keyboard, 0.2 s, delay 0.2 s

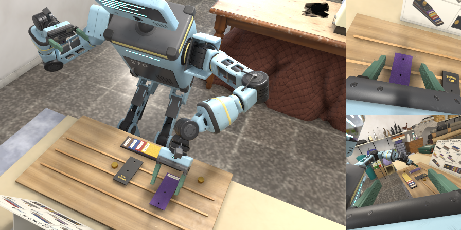R -341 643 1107, 74 7 -67, -67 4 -74, 110. L 49 888 625, -28 74 -61, -91 -1 41, 80. Camera 1723, 6 67 74, 100 -8 0

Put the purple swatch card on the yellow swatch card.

L> f1
